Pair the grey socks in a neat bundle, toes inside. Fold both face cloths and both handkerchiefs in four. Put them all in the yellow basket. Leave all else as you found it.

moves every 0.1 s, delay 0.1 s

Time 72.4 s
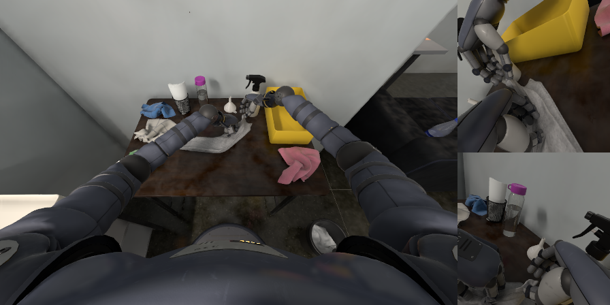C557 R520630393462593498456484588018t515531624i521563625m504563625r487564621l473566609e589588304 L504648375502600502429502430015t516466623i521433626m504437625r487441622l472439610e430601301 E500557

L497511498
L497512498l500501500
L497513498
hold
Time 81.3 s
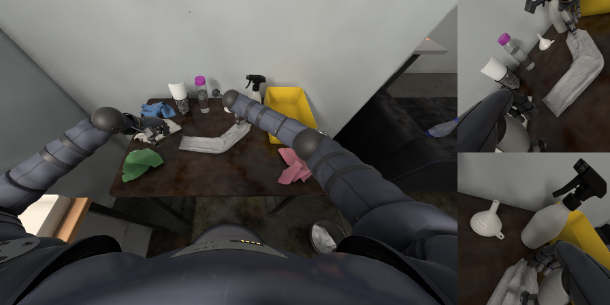C557 R518641389500600500564500576042t515518624i521575625m504575626r487576622l472578609e558586312 L433622346498600499465498406039t515480625i521426626m504426626r487425622l473423610e374582263 E500557

R500510500
R500505500
hold
hold
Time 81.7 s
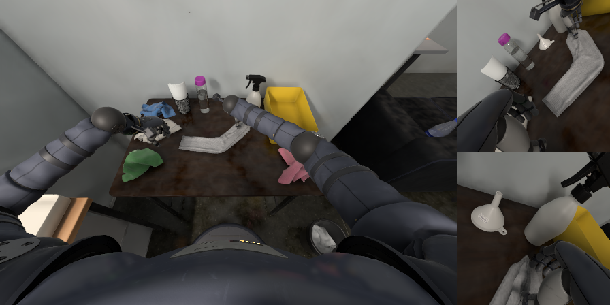C557 R518645389500600500564500577042t515518624i521575625m504575626r487576622l472578609e558587311 L433622346498600499465498406039t515480625i521426626m504426626r487425622l473423610e374582263 E500557

R500500500
R500503500
R500505500
R500505500
R500504500
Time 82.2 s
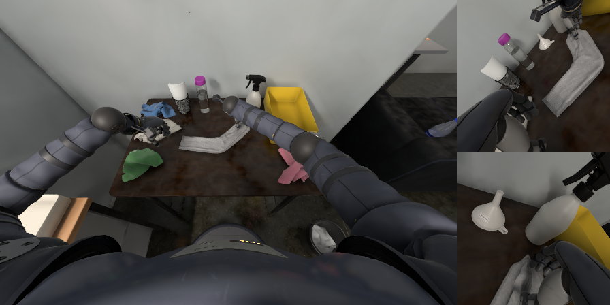C557 R518646389500600500564500577042t515518624i521575625m504575626r487576622l472578609e557587311 L433622346498600499465498406039t515480625i521426626m504426626r487425622l473423610e374582263 E500557

R500503499
R500503499
R501503500
R500503500
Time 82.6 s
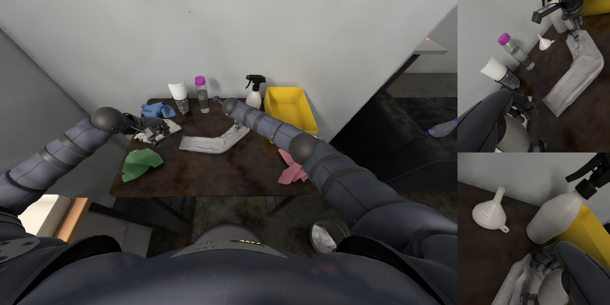C557 R518647389500600500564500576042t515518624i521575625m504575626r487576622l472578609e557588311 L433622346498600499465498406039t515480625i521426626m504426626r487425622l473423610e374582263 E500557

hold
R501503500
R501504500
Ri500501500
Rt501500501m500501500
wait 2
Rt501503500i500499500m500499500r500494500l500494500
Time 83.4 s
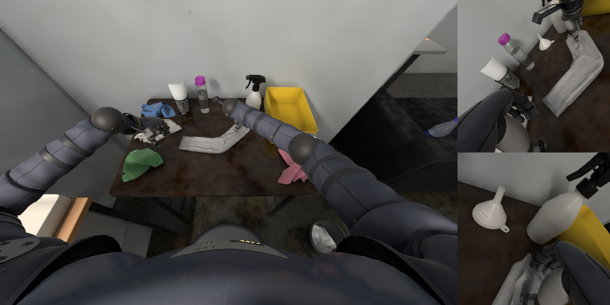C557 R518648390499600500564500577042t515518625i521575625m504575625r487576622l472578609e556588311 L433622346498600499465498406039t515480625i521426626m504426626r487425622l473423610e374582264 E500557

Rt501510498i500495499m500497499l500493500
Rt501517497i500491499m500495499
Rt501518496i500491499m500495499r500497500
R501504500t501513497i500493499m500495499r500497500l500498500
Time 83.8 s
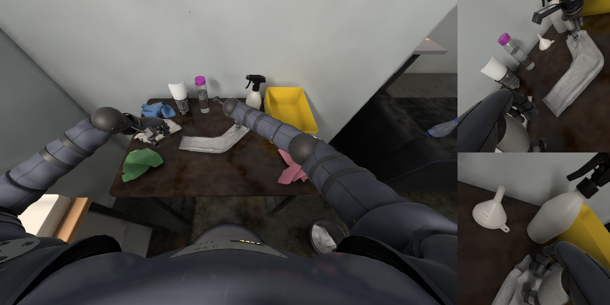C557 R518648390499600500564500577022t515532622i521568624m504571624r487570622l472571609e556588311 L433622346498600499465498406039t515480625i521426626m504426626r487425622l473423610e374582264 E500557

Rt501509498i500494499m500495500r500496500l500496500
R500504499t500503500r500496500l500495500
Rt500499501i500498500r500496500
R500505499t500497502r500496500l500497500
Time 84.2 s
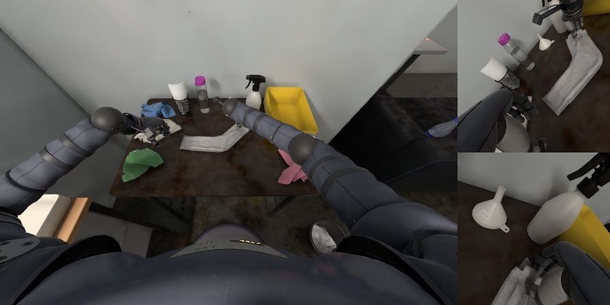C557 R518648390500600501564500577013t516537622i521564624m504566624r487564622l472566609e556588311 L433622346498600499465498406039t515480625i521426626m504426626r487425622l473423610e374582264 E500557

Rt500495502i500500501l500497500
Rt500495502
Rt499494502m500499501r500498500l500498500
Rr500499500
Rt499494502i500501501m500500501r500502500l500502500
Rt500497501r501500500l501500500
Rt500504499i500498499m500498499r500499500
R500505498t501511497i500494499m500496499l500498500
hold
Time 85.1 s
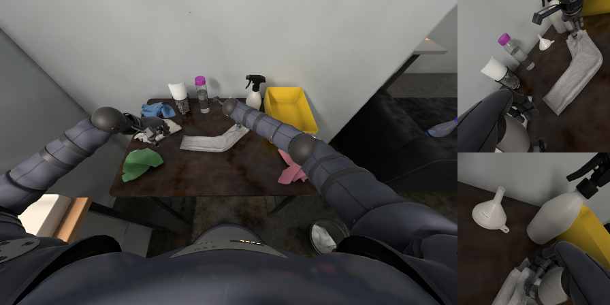C557 R518648390500600501564500577014t516535623i521564625m504565625r488562622l473564609e556588311 L433622346498600499465498406039t515480625i521426626m504426626r487425622l473423610e374582264 E500557

Rt501510497i500494499
R501505499t501509497i500494498m500497499r500498500l500498500
Rt501509497i500493498m500497499
hold
Rm500497500r500499500
Rt501509497r500499500l500499500
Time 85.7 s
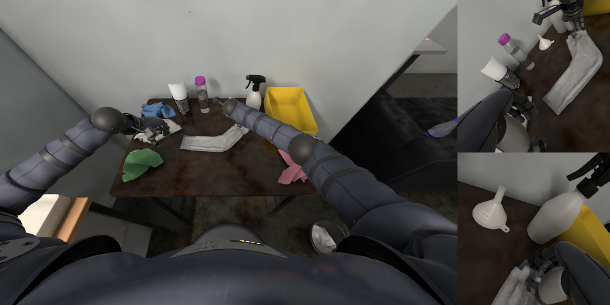C557 R518648390500600501564499577005t516541622i521561625m504561624r487559622l472561609e556588311 L433622346498600499465498406039t515480625i521426626m504426626r487425622l473423610e374582264 E500557

hold
Ri499493498r500499500
Rt501510497m500497499r500499500l500499500
Ri500492498
R501506499r500499500
R501503499t501510496r500499500l500499500 L499500501
R500498499m501496499 L497500501
R499491498498501500500i499491498r500499500 L494499501500499499500
R497483496499502500500 L491498500
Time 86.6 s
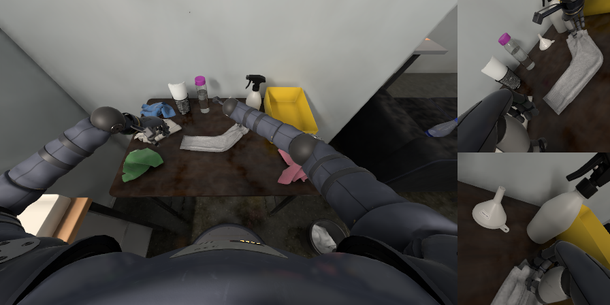C557 R518647389500600500565500576004t516542622i521561625m504560625r487557622l472558609e557588311 L433621346498600499465498406039t515480625i521426626m504426626r487425622l473423610e373582263 E500557

R496478495500503500500t501511496i499491497m500497499r500499500l500499500 L489497500501500499500
R495477495500503500500m500497499r500499500 L488497500
R494477494500504501500i500491497 L487498500
R492478492500505502500 L486499499
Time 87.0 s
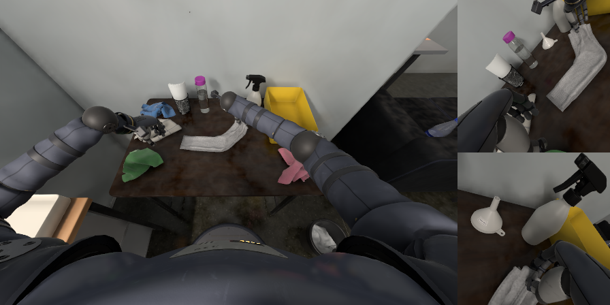C557 R516639387500600500567501574004t516541623i521561625m504559625r487556622l472558609e557586312 L428620347500600500466500406039t515480625i521426626m504426626r487425622l473423610e371579261 E500557

R490479490501505503500r500499500 L485498499500501500500
R488479488502505504500m500496499 L484497498
R488481487502506505500e501497501 L484498498500501500500
R488484487502506505500 L485498499500501500500
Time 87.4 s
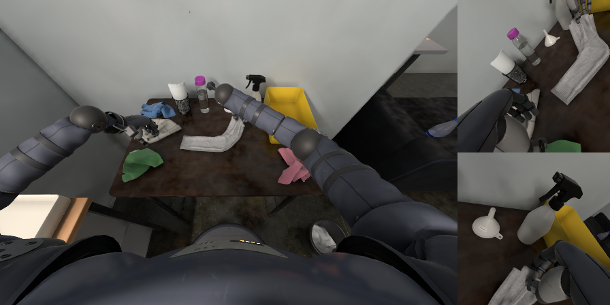C557 R511628382494600502574503568003t516541623i521560625m504559625r487555622l472557609e558585312 L421620346500600500465500406039t515480625i521426626m504426626r487425622l473423610e368573256 E500557

R489487489502505505500t501512495l501499500 L487498499500501500500
R490491491502504504500 L489499499500501500500
R494494494501503503500 L493499499500501500500
hold
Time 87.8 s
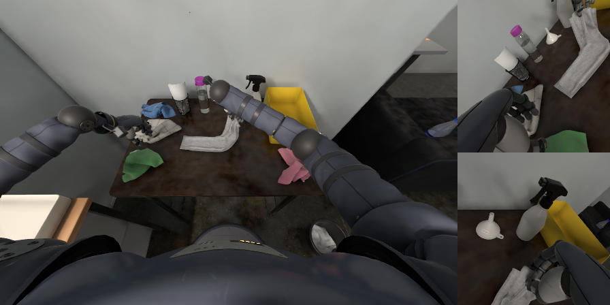C557 R506624378488599506578505563003t516541623i521560625m504559625r487555622l473557609e557585312 L416619346500600500463500407039t515480625i521426626m504426626r487425622l473423610e367570254 E500557

R500500500500500500500
hold
hold
hold
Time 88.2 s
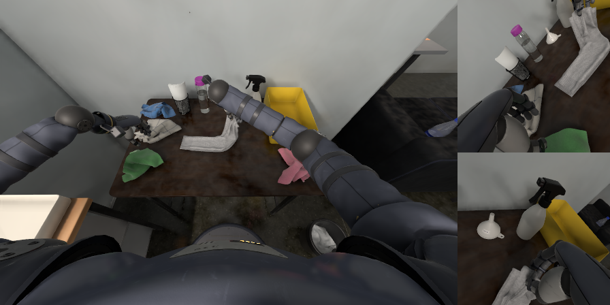C557 R506623378487599507578506562003t516541623i521560625m504559625r487555622l473556609e557586312 L415619345500600499463499407039t515480625i521426626m504426626r487425622l473423610e366570254 E500557

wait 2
R500499499
R497497495501501502500 L500500500
R493494491501503503500
R488492487502504505500
R484491484503504506500
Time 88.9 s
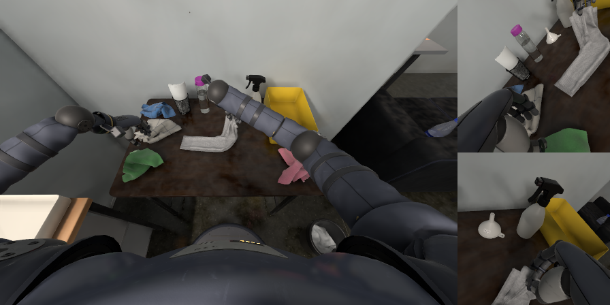C557 R504622376485599508579507560003t516541623i521560625m504559625r487555622l473556609e557586312 L415619345500600499463499407039t515480625i521426626m504426626r487425622l473423610e366570254 E500557

R483492483503505506500
R481494483503505507500e495501500
R480496485503505507500i499491497e496497502
R480498488503505506500e494496502
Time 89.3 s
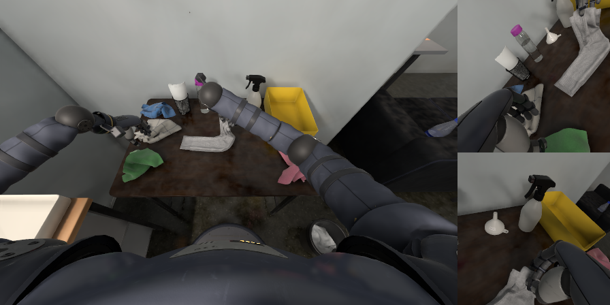C557 R496618369476596514582513555003t515541623i521560625m504559625r487555622l473556609e555588310 L415619345500600499463499407039t515480625i521426626m504426626r487425622l473423610e366570254 E500557

R478500491503505506500e492495502
R478503493503505506500e489498500
R478507494503504506500e488501499
R477511495504504506500e489500499
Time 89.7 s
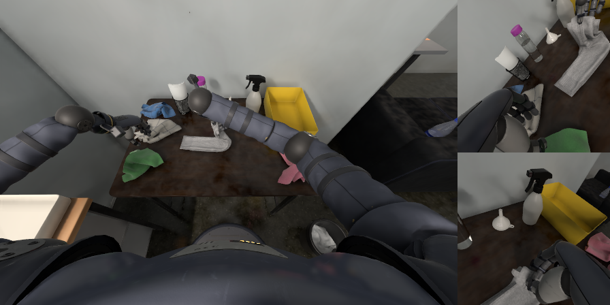C557 R485619364468592522585518549003t515542623i521560625m504559625r487555622l473556609e550587311 L415619345500600500463499407039t515480625i521426626m504426626r487425622l473423610e366570254 E500557

R477515496504504506500e489496501
R478517496503504505500e489493502
R479517497502503503500e486492502
R481518498500503502500e484493501
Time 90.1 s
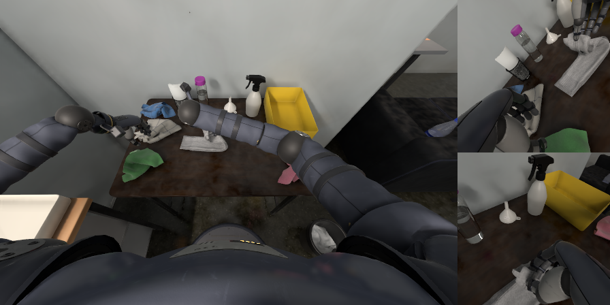C557 R474625363462588529587523544003t515542623i521560625m504559625r487555622l473556609e544585311 L415619345500600500463499407039t515480625i521426626m504426626r487425622l473423610e366570254 E500557

R484519499e484495499
R486520499500502501500e484500496
R487521499e484504494
R489520499500501500500
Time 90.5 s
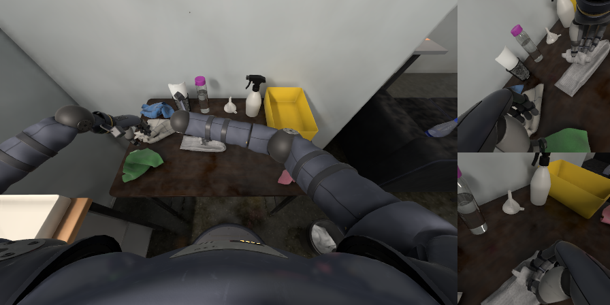C557 R468633363462587530588524541003t515542623i521560625m504559625r487555622l473556609e539584311 L415619345500600500463499407039t515480625i521426626m504426626r487425622l473423610e367570254 E500557

R492516500
R495512500500501500500
R498507499
hold
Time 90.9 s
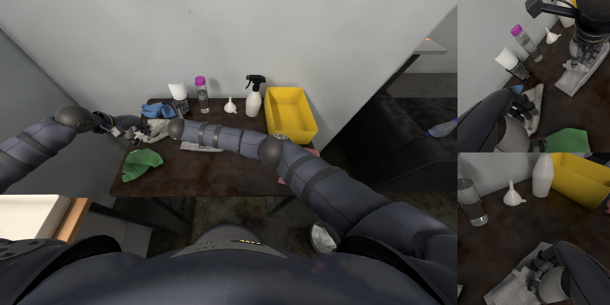C557 R464641363463588531589524540003t515542623i521560625m504559625r487555622l473556609e533586308 L415619345500600499463499407039t515480625i521426626m504426626r487425622l473423610e367570254 E500557

hold
hold
R500501499
R500503499
R500503498
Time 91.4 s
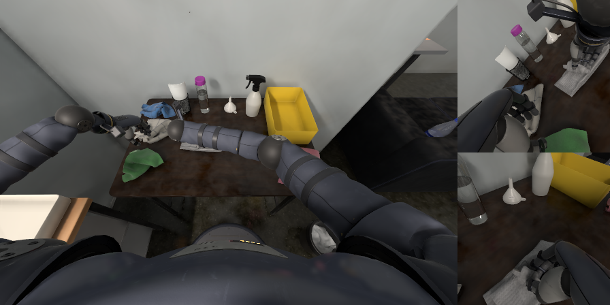C557 R464641362463588531589524540003t515542623i521560625m504559625r487555622l473556609e533586308 L415619345500600499463499407039t515480625i521426626m504426626r487425622l473423610e366570254 E500557

R500503498
R500504498
R500503498
R500502498
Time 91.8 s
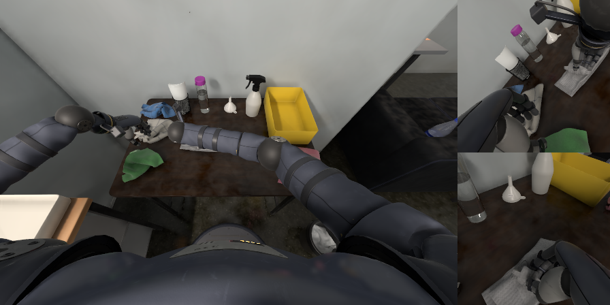C557 R464643361463588531588524540003t515542623i521560625m504559625r487555622l473556609e533587307 L415619345500600499463499407039t515480625i521426626m504426626r487425622l473423610e366570254 E500557

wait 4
Rt502512496
hold
R500500500t502511496
Rt502508497i499493498m500497499r500501500l500501500
R499499500t501500499i500497499m500500499r500504500l499504500
Rt500492501i500501500m500502500r500507500l500507500
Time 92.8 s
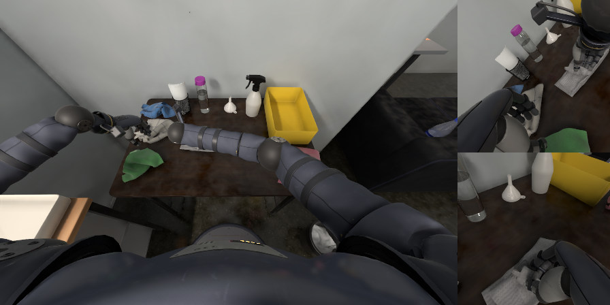C557 R464643361463588531589524540003t515541623i521560625m504559625r487556622l473557609e533587307 L415619345500600499463499407039t515480625i521426626m504426626r487425622l473423610e366570254 E500557

Rt500491501i500502500m500503500l500507500
Rt500492501r500504500
Rt500495501i500502500m500502500r500502500
Rt500493500i500506500m500508500r500507500l500506500
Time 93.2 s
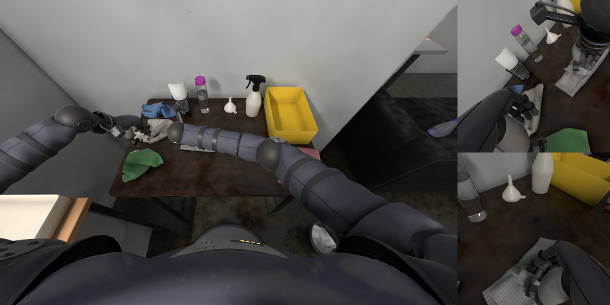C557 R464643361463588531589524540015t515532624i521562625m504561625r487562622l473564609e533587307 L415619345500600499463499407039t515480625i521426626m504426626r487425622l473423610e366570254 E500557

R500499500t500498500i500502500m500505500r500503500l500502500
R500495500500499500500t500494500i500507500m500511500r500508500l500507500
R501491500500498500500m500509500r500505500
R502485500498496499500m500505500
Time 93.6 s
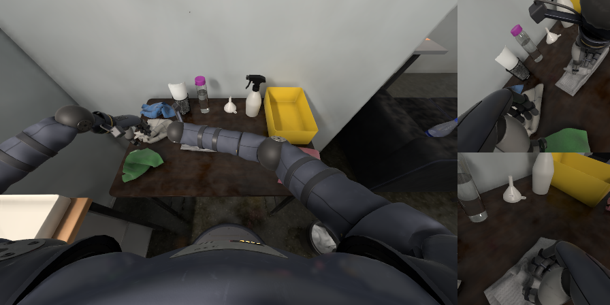C557 R464641361462588530588524541030t515525624i521569625m504572625r487570622l473571609e534587307 L415619345500600499463499407039t515480625i521426626m504426626r487425622l473423610e367570254 E500557

R501479500497494499500t500498500m500500501l500502500
R502478499497493498500t500495500i500504500m500501500r500504500l500505500e509484511
R505481498497492496500i500504500r500504500e509479513
R512483498496491494500e511481512
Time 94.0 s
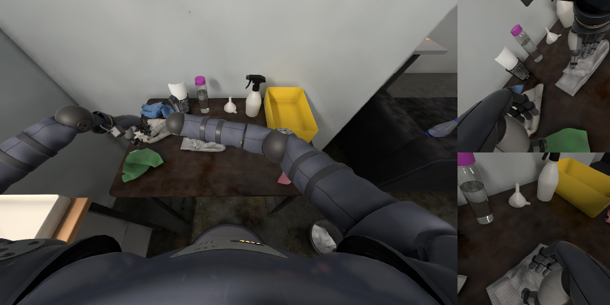C557 R465632360463590522584522549038t515521624i521573625m504574625r487574622l472576609e537580312 L415619345500600499463499407039t515480625i521426626m504426626r487425622l473423610e367570254 E500557

R519484496496491492500e517487509
R526485494496490491500e522489509
R530486493497489490500e526485510
R531488493497488490500e528478511
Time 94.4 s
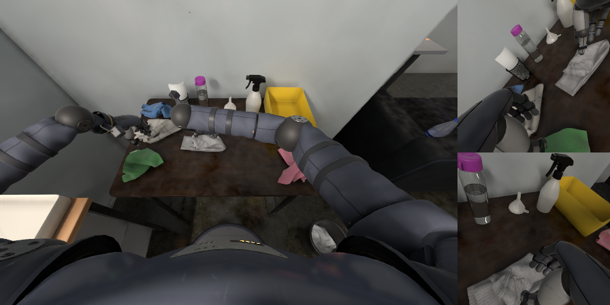C557 R474626358471595513579516559040t515520624i521574625m504575625r487575622l472577609e544576315 L415619345500600499463499407039t515480625i521426626m504426626r487425622l473423610e367570254 E500557

R530491493497488491500e528482508
R527494494498488492500e525487505
R523496494499488494500e525493502
R521497495499489495500e523494501
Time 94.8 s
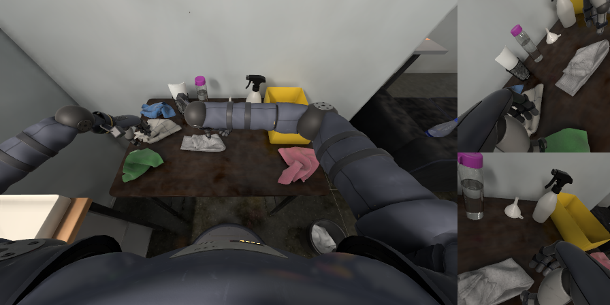C557 R488623355483598506567507574040t515520624i521574625m504575625r487575622l472577609e559568319 L415619345500600499463499407039t515480625i521426626m504426626r487425622l473423610e366570254 E500557

R520498495499489495500
R519498495500488495500
R518497495500487496500
R518498495500487496500
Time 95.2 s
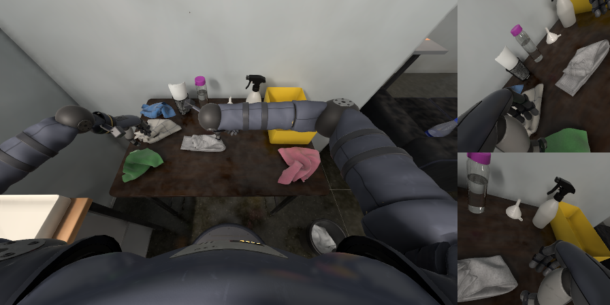C557 R497622352489599503552503585040t515520624i521574625m504575625r487575622l472577609e569565318 L415619345500600499463499407039t515480625i521426626m504426626r487425622l473423610e367570254 E500557

R518498495500487496500
R517498496500487496500
R517499496499487496500
R517499495499487497500
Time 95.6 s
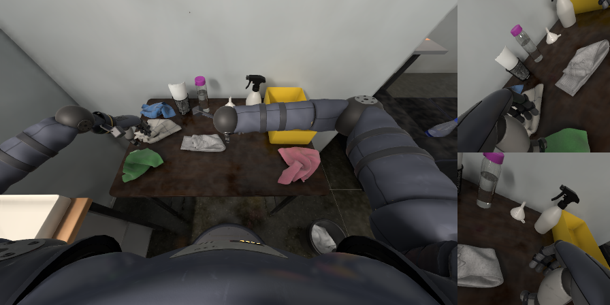C557 R504621350494600501536501593040t515519624i521574625m504575625r487575622l472577609e577563317 L415619345500600499463499407039t515480625i521426626m504426626r487425622l473423610e366570254 E500557

R516498495500487498500
R515498496500486498500
R514499496500486498500
R513500496500486498500
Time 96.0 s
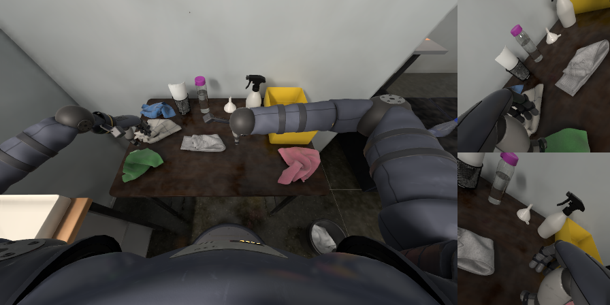C557 R512620348499600500513500599040t515520624i521574625m504575625r487575622l472577609e589560314 L415619345500600499463499407039t515480625i521426626m504426626r487425622l473423610e366570254 E500557

R512500496500485499500
R512499497500486499500
R511499498500487499500
R508500498500489500500
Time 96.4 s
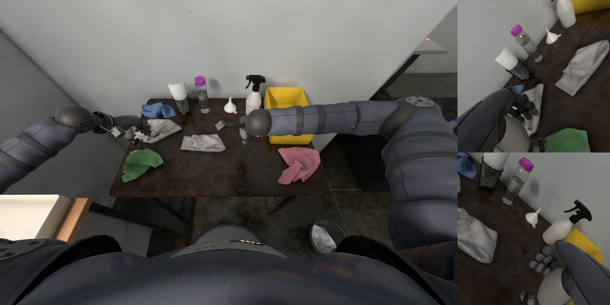C557 R517620347500600500494500600040t515519624i521574625m504575625r487575622l472577609e597558310 L415619345500600499463499407039t515480625i521426626m504426626r487425622l473423610e366570254 E500557

R505500498500491500500
R503500499500495500500
hold
hold
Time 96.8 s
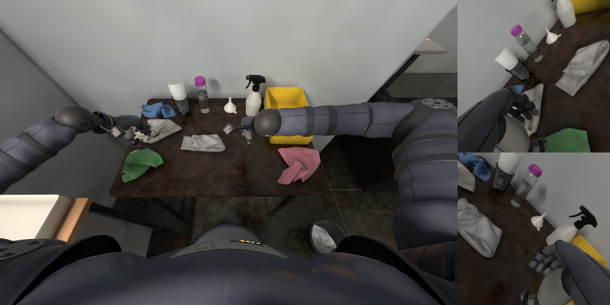C557 R519620346501600500483500599040t515520624i521574625m504575625r487575622l472577609e602557307 L415619345500600499463499407039t515480625i521426626m504426626r487425622l473423610e366570254 E500557

L505500501500503500500
L511500501500506500500
L517500502500508500500
L522500503500510500500
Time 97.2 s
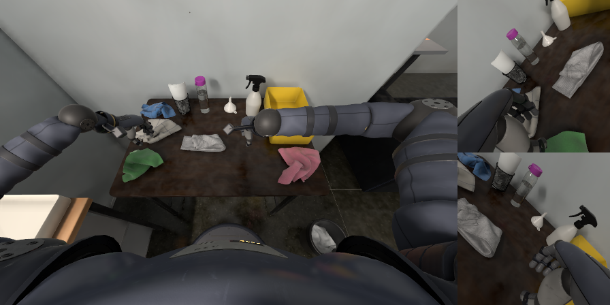C557 R519620346500600500483500599040t515519624i521574625m504575625r487575622l472577609e602557307 L419619346500600499456499410039t515480625i521426626m504426626r487425622l473423610e368573256 E500557

L526500503500512500500
L528500504500513499500
L528501505500514500500
L528501505500513500500t500503500i500497500m500498500r500498500l500498500
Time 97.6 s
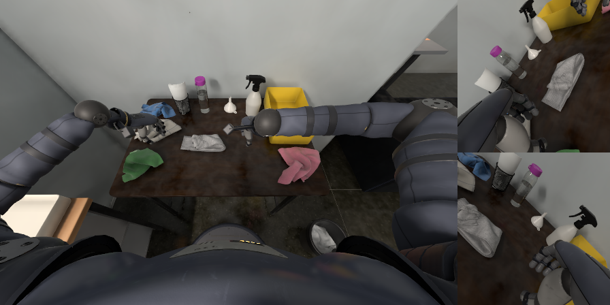C557 R519620346500600500483500599040t515520624i521574625m504575625r487575622l472577609e602557307 L430619347500600499441500419039t515480625i521426626m504426626r487425622l473423610e371578261 E500557

L529501505500513500500
L529501505501513500500
L530501505500513499500
L530501505500513499500
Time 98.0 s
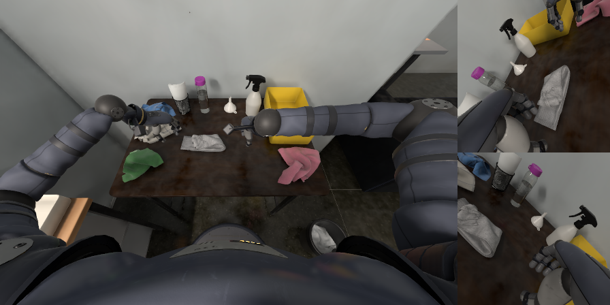C557 R519620346500600500483500599040t515519624i521574625m504575625r487575622l472577609e602557307 L444620350500600500424500435044t514483625i521423626m504424626r487423622l473421610e379585273 E500557

L531502506500513500500
L532503507500513501500
L535504508500515502500
L538506509499516502500t501503500i500497500m500497500r500497500l500497500
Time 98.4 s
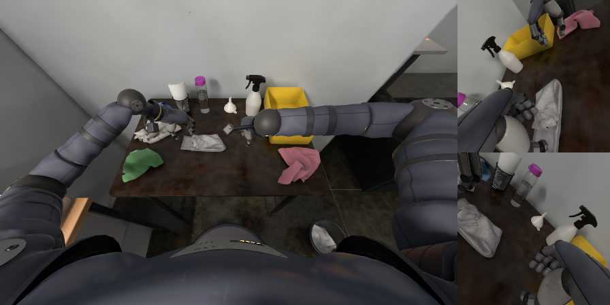C557 R519620346501600500483500599040t515519624i521574625m504575625r487575622l472577609e602557307 L457621353499600499414499450045t514483625i521423626m504424626r487423622l473421610e386589281 E500557

L539508510499516503500m500496500r500496500l500496500
L540509510499516504500t500503500
L538510510499515505500
L535512509499513505500
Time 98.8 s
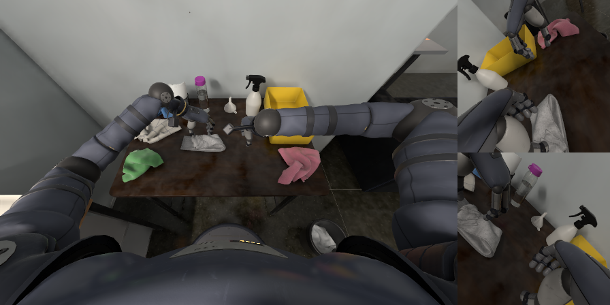C557 R519620346501600500483500599040t515520624i521574625m504575625r487575622l472577609e602557307 L476626357492600498403492476051t515486625i521420626m504420626r487419622l472417610e405591297 E500557

L530513507499511504500
L524513506500508503500
L517514505500504503500
L511515503
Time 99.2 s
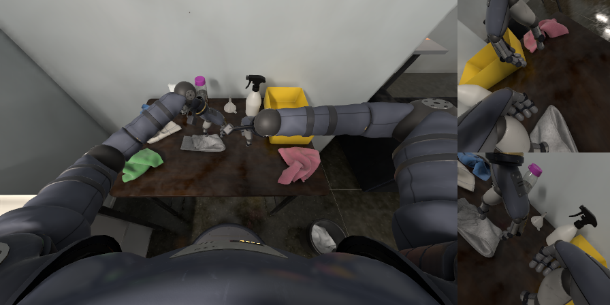C557 R519620346500600500483500599040t515520624i521574625m504575625r487575622l472577609e602557307 L487632360486599498402486488051t515486625i521420626m504420626r487419622l473417610e417591304 E500557

L507516501500500501500
L506519501500500502500
L505519501
L503518501500500501500
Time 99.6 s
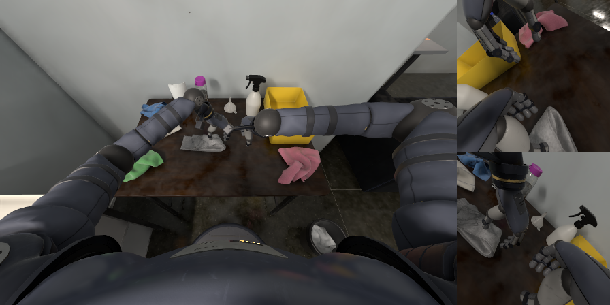C557 R519620346500600500483500599040t515519624i521574625m504575625r487575622l472577609e602557307 L489639361484599498402483488051t515486625i521420626m504420626r487419622l473417610e420592304 E500557

L502515500
L501512499
L500506500
hold
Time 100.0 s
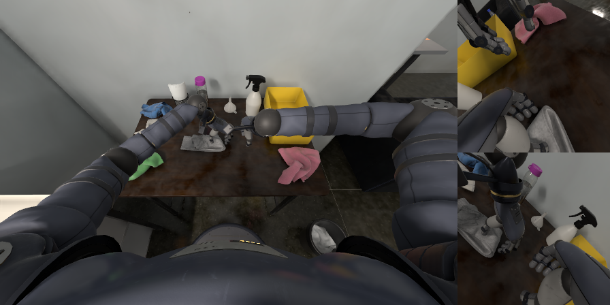C557 R519620346500600500483500599040t515519624i521574625m504575625r487575622l472577609e602557307 L490645361483598497402483488051t515486625i521420626m504420626r487419622l473417610e423595303 E500557

hold
L500500500
hold
L499503499
L499505499
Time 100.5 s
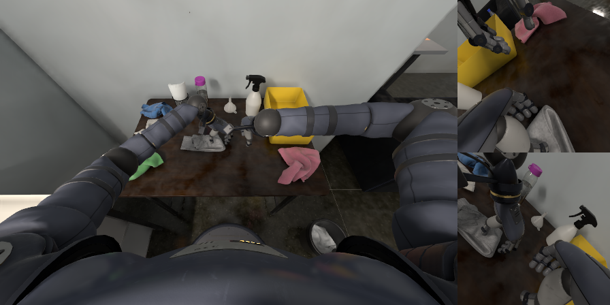C557 R519620346500600500483500599040t515520624i521574625m504575625r487575622l472577609e602557307 L490646361483599498402483488051t515486625i521420626m504420626r487419622l473417610e423595303 E500557

L499506500
L499506500
L499505499
L499503499
